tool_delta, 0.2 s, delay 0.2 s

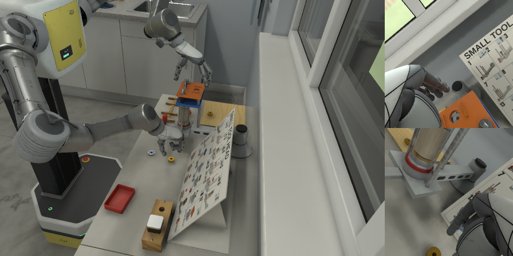R -41 758 822, 0 100 0, 94 0 33, 28, tips 14 20 134, 16 82 135, 7 47 80, -11 44 71. L 24 508 955, 0 100 1, -98 0 19, 104, tips 9 10 133, 25 -112 135, 6 -112 135, -12 -113 131. Base. Camera 816, 3 61 79, 100 -5 0

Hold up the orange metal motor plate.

R501500500500500500501t500500500i500500500m500500500r500500500 L499501502500500500500t500500500i500500500m500500500r500500500 B500500500
